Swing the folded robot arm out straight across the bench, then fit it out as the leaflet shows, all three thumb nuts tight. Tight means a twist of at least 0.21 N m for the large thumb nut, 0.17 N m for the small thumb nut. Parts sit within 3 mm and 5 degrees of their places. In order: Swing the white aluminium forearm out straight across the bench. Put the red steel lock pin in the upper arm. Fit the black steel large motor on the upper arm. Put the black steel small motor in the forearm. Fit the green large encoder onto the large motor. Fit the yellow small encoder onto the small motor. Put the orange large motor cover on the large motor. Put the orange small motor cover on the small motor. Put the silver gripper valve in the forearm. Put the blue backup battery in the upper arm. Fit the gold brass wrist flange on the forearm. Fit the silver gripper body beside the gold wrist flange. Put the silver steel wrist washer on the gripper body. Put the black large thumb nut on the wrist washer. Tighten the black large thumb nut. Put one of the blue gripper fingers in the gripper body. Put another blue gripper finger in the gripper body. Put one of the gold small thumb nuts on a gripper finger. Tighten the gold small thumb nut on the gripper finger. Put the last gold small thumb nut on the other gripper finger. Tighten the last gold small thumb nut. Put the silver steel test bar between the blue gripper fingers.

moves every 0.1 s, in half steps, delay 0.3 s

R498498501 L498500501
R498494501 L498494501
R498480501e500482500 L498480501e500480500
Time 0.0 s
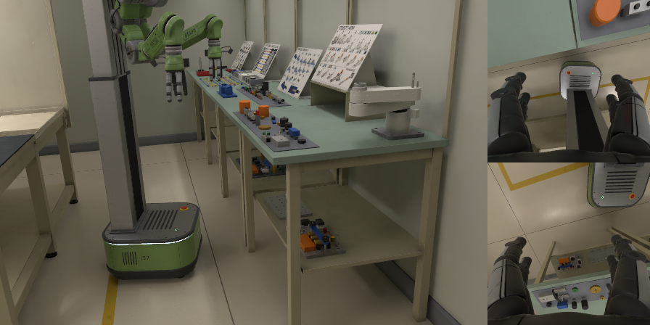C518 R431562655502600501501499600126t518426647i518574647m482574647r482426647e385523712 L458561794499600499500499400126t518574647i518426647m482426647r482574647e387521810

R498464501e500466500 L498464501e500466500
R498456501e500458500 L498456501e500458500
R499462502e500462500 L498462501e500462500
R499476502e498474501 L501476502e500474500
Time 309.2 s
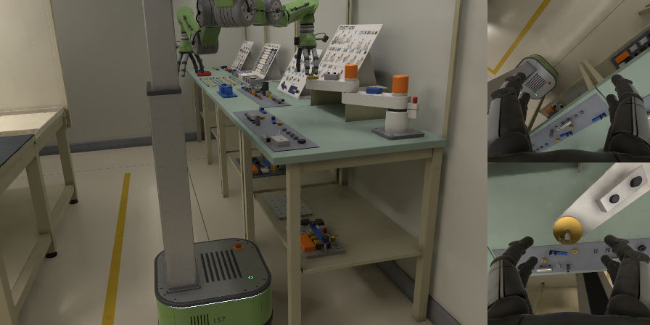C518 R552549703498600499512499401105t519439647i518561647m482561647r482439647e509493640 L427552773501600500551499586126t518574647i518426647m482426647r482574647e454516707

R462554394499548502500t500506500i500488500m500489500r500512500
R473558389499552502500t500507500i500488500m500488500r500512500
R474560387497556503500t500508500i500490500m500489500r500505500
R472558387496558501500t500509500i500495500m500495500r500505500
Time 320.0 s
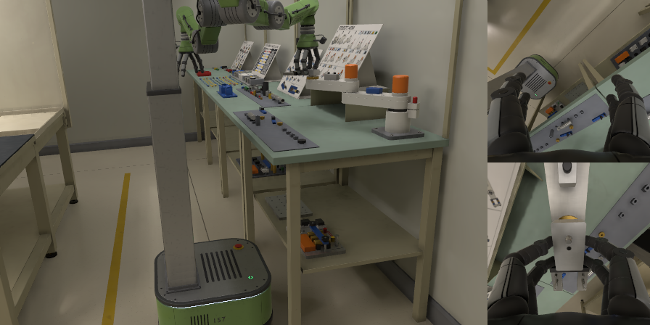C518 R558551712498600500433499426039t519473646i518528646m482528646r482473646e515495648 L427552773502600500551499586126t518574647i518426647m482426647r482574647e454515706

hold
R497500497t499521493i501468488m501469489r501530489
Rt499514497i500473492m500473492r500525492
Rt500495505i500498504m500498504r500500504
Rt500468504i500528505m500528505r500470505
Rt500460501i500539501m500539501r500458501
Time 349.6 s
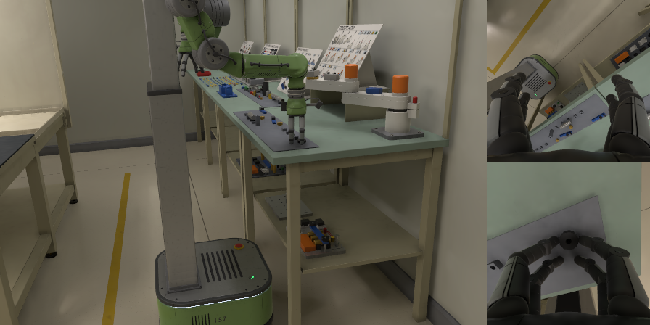C518 R535600620498600500489499401029t518478647i518523647m482515647r482484646e467521592 L427552773502600500551499586126t518574647i518426647m482426647r482574647e454515707

Rm500494500r500505500
Rm500494500r500505500
Rm500495500r500505500
Rt500503499i500497499m500497498r500503499
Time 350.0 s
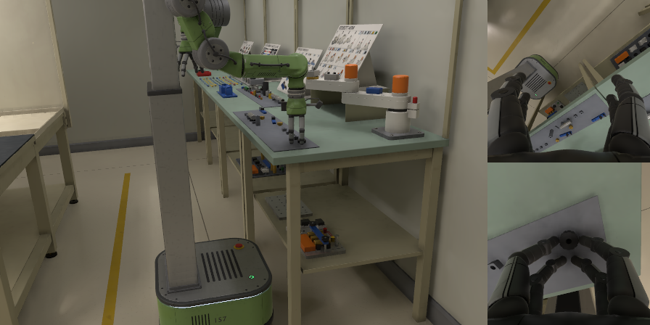C518 R535600620498600500489499401029t518478647i518523647m482509647r482490647e467521592 L427552773502600500551499586126t518574647i518426647m482426647r482574647e454515707

Rt500509498i500488497m500490495r500510496
Rt500505500i500495500m500498499r500503499
Rt500503499i500496499m500494498r500506498
Rt500507497i500488496m500487494r500513494
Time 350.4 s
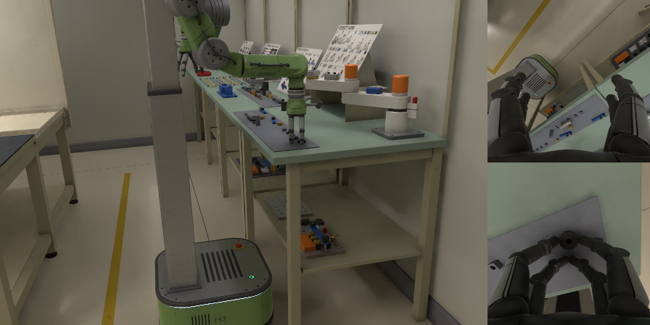C518 R535600620498600500489499401026t518480646i518522646m482506646r482493647e467521592 L427552773502600500551499586126t518574647i518426647m482426647r482574647e454515707

Rt500513494i500480492m500480489r500520489
R499494498m500480489
R499482498t500513495m500479489r500520489
R499468498i500481493r500520490
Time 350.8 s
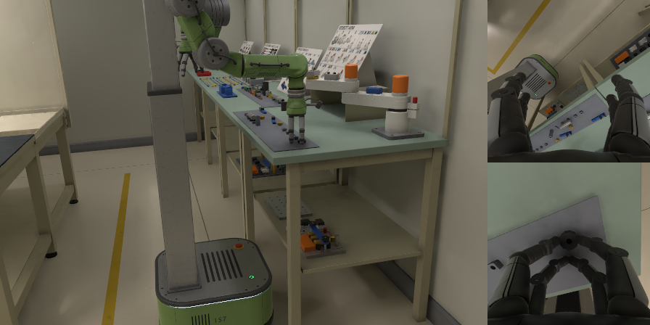C518 R535600620498600500489499401024t518481646i518521646m482505646r482494646e467521592 L427552773502600500551499586126t518574647i518426647m482426647r482574647e454515707

R500454500
R500454500
R500462500
R499476498
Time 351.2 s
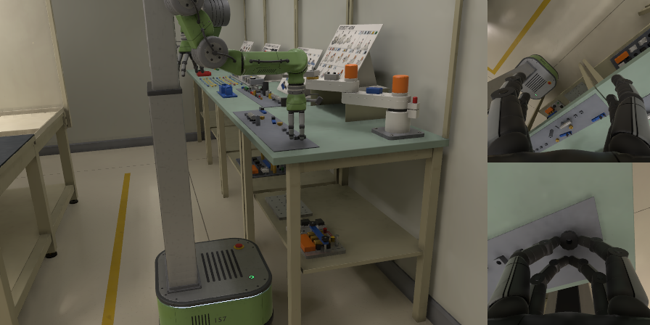C518 R535594620498600500489500401024t518481646i518521646m482505646r482494646e466519592 L427552773502600500551499586126t518574647i518426647m482426647r482574647e454515707

hold
R499498498
hold
hold
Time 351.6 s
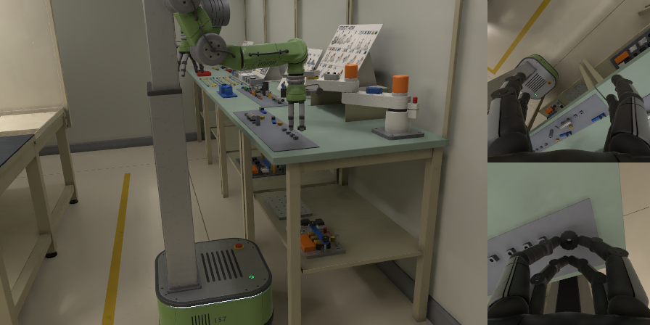C518 R535588620498600500489500401024t518481646i518521646m482505646r482494646e466518591 L427552773502600500551499586126t518574647i518426647m482426647r482574647e454515707

R504490513500496500500
R509476531500494500500
R515460552500490500500e536490509
R522448569500484500500
R524438585500480500500
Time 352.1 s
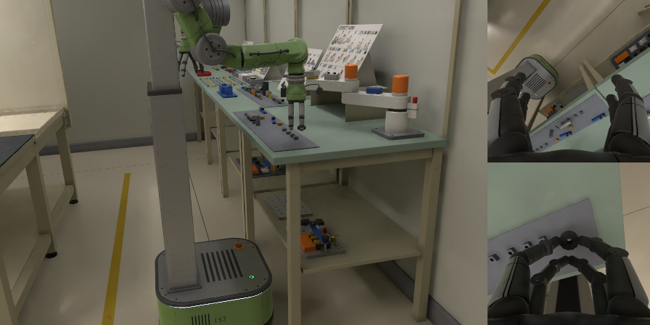C518 R536587622498600500491499400024t518481646i518521646m482505646r482494646e468518592 L427552773502600500551499586126t518574647i518426647m482426647r482574647e454515707

R526436590501476502500
R526434592501472502500
R529436594502470501500
R529438594502466499500
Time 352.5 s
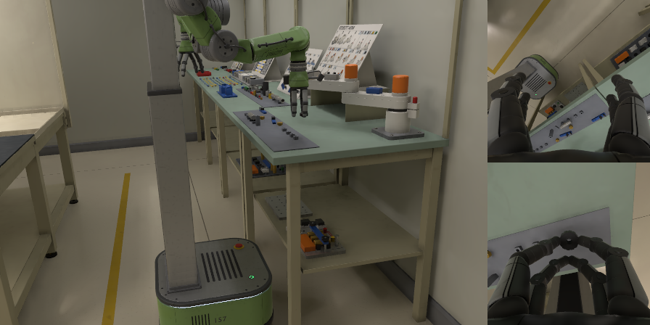C518 R540576637499600499503499400024t518481646i518521646m482505646r482494646e479515597 L427552773502600500551499586126t518574647i518426647m482426647r482574647e454515707

R529438594502462499500
R527438594502458499500
R527440594502456501500
R528438592502452499500
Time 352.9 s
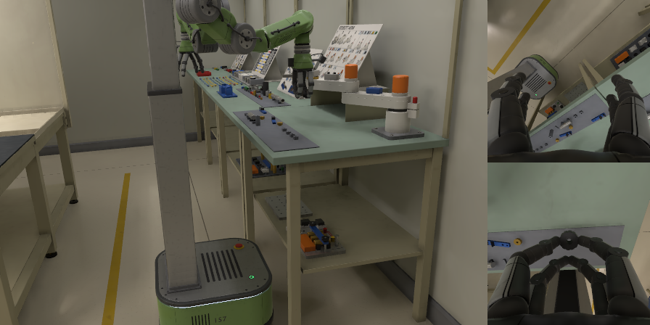C518 R547562657499600498526498404024t518481646i518521646m482505646r482494646e493509609 L427552773502600500551499586126t518574647i518426647m482426647r482574647e454515707

R527436588502448499500
R527436588502446499500
R527442586502448499500
R524460578502458499500
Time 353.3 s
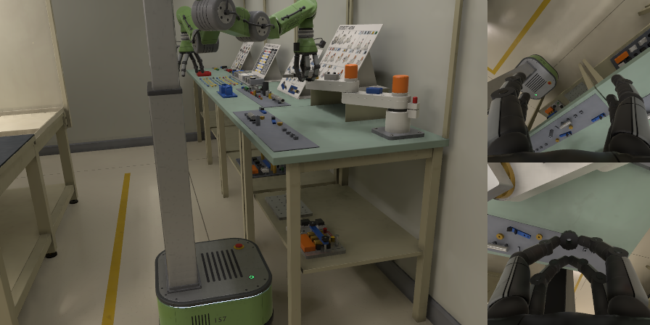C518 R553550677499600498557499418024t518481646i518521646m482505646r482494646e504499625 L427552773502600500551499586126t518574647i518426647m482426647r482574647e454515707

R522478569502468499500
R517494551502482499500
R512502534
R506504515
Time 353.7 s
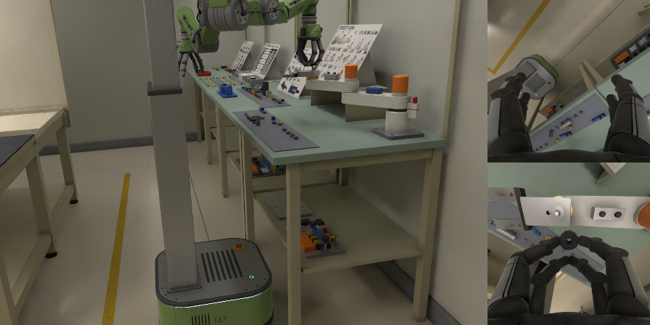C518 R560539695499600497581499442024t518481646i518521646m482505646r482494646e513488639 L427552773502600500551499586126t518574647i518426647m482426647r482574647e454515707

R501502502504500499500
hold
R499500496
hold
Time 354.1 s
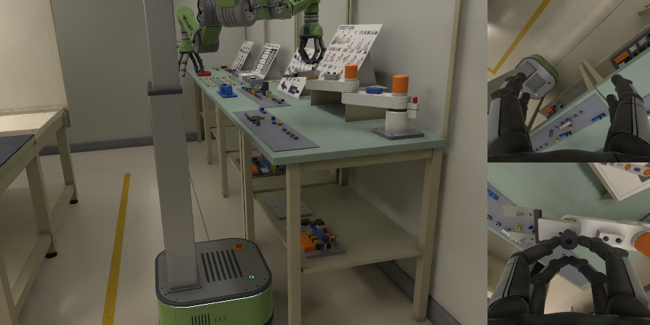C518 R562539702499600497585499447024t518481646i518521646m482505646r482494646e515486643 L427552774501600500551499586126t518574647i518426647m482426647r482574647e454515707

R498502494
R497506490
R497508490
R496506495
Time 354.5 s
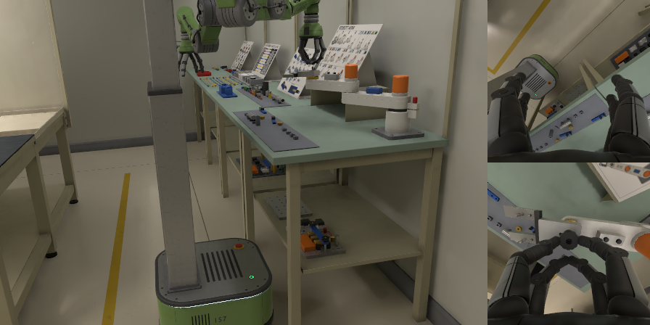C518 R562540702499600498585500447024t518481646i518521646m482505646r482494646e515487643 L427552773502600500551499586126t518574647i518426647m482426647r482574647e454515707

R497504497
R499506498
R499506498
R499504498
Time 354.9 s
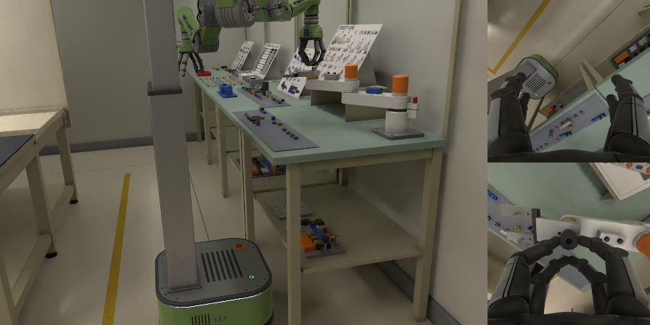C518 R562541701499600498585500447024t518481646i518521646m482505646r482494646e515488642 L427552773502600500551499586126t518574647i518426647m482426647r482574647e454515707

hold
R499502496
hold
hold
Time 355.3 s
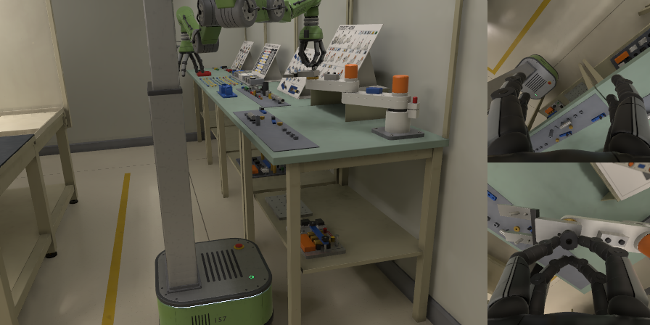C518 R562542701499600498585500447024t518481646i518521646m482505646r482494646e515488642 L427552773502600500551499586126t518574647i518426647m482426647r482574647e454515707

R499506498
R499510498
R499510496
R499506496
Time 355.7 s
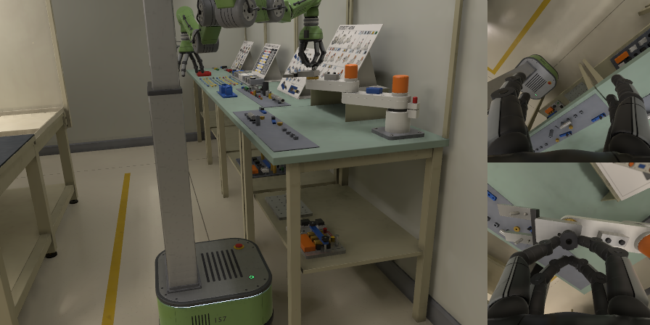C518 R562542701499600498585500447024t518481646i518521646m482505646r482494646e515489642 L427552773502600500551499586126t518574647i518426647m482426647r482574647e454515707

hold
R499500498
hold
hold
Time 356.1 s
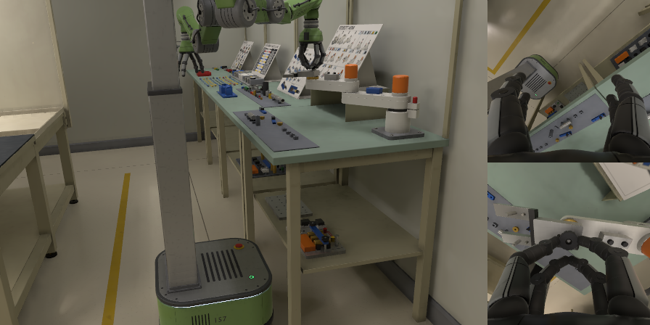C518 R562545701499600498585500447024t518481646i518520646m482505646r482494646e515490642 L427552773502600500551499586126t518574647i518426647m482426647r482574647e454515707

R496500499500526500500
R493500504500554500500
R492500509500582500500
R491500511500602500500
R494500514500614500500
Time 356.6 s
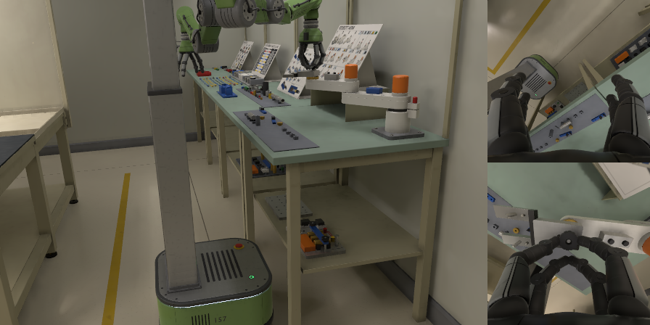C518 R561545701499600498577500436024t518481646i518520646m482505646r482494646e515491642 L427552773502600500551499586126t518574647i518426647m482426647r482574647e454515707

R496502516500616500500
R500500515500614500500
R504500513500614500500
R506500513500614500500
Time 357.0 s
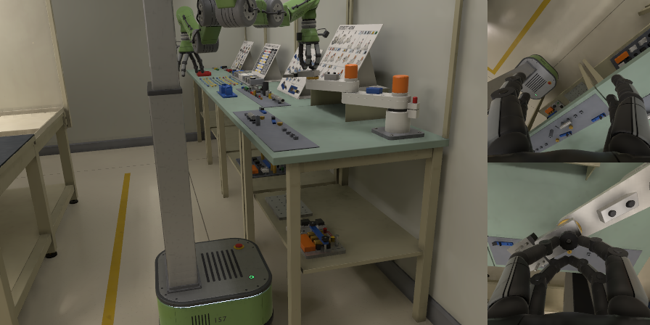C518 R559545705498600499513499401024t518481646i518520646m482505646r482494646e515494645 L427552773502600500551499586126t518574647i518426647m482426647r482574647e454515707

R509500510500614500500
R510500507500614500500
R514500504500614500500
R515500502502614499500
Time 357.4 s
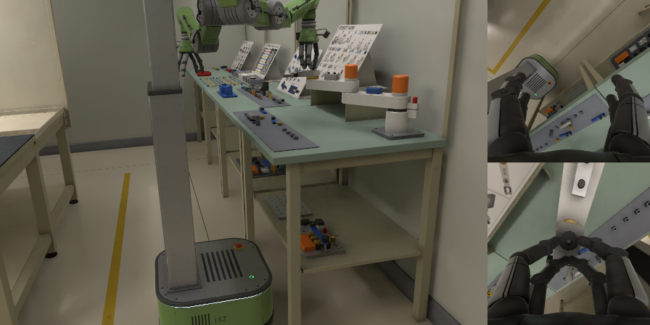C518 R559545710498600500435499424024t518481646i518520646m482505646r482494646e517495648 L427552773502600500551499586126t518574647i518426647m482426647r482574647e454515707

R514500498502616499500
R515500494500616500500
R514500492500614500500
R511500488502614499500
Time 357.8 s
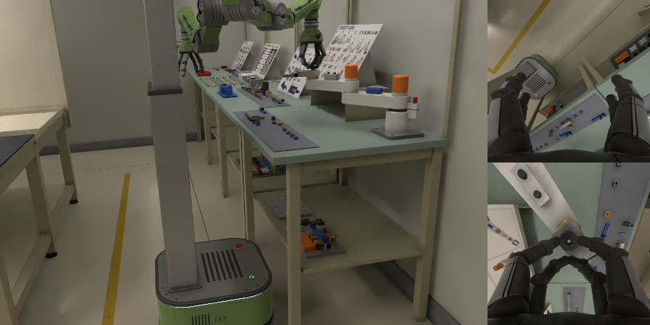C518 R563545713499600502400499497024t518481646i518520646m482505646r482494646e519496650 L427552773502600500551499586126t518574647i518426647m482426647r482574647e454515707

R510498485502614499500
R508500483500614500500
R505500482500614500500
R501498481500614500500
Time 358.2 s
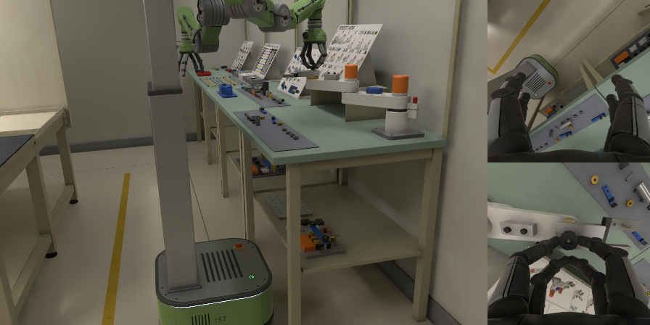C518 R568545711501600502432499573024t518481646i518520646m482505646r482494646e521498650 L427552773502600500551499586126t518574647i518426647m482426647r482574647e454515707

R497498482500614500500
R493500481500616500500
R491500484500614500500
R487498485500614500500
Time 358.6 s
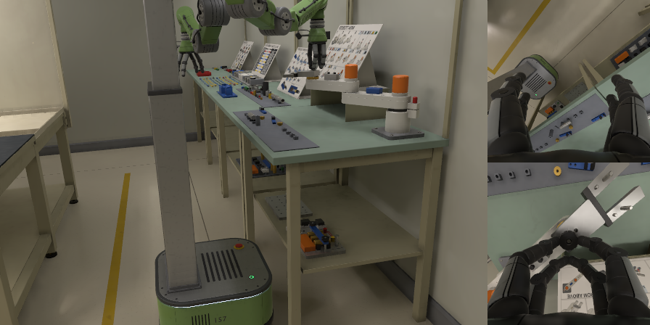C518 R571545707502600501509499600024t518480646i518520646m482505646r482494646e521501648 L427552773502600500551499586126t518574647i518426647m482426647r482574647e454515707

R486498487500612500500
R487500491500594500500
R488498493500570500500
R493498496500538500500
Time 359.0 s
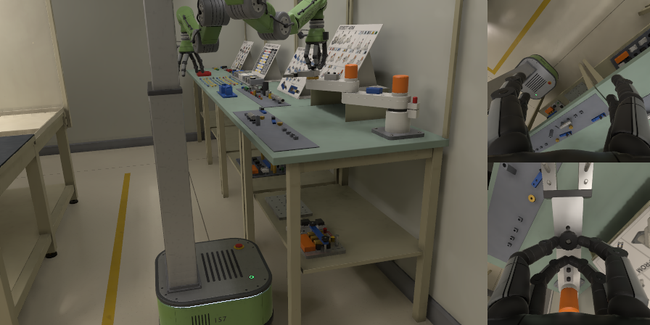C518 R569545702501600499580499560024t518480646i518520646m482505646r482494646e520505646 L427552773502600500551499586126t518574647i518426647m482426647r482574647e454515707

R498498499500514500500
hold
hold
Rt500510497i500486496m500485493r500515493
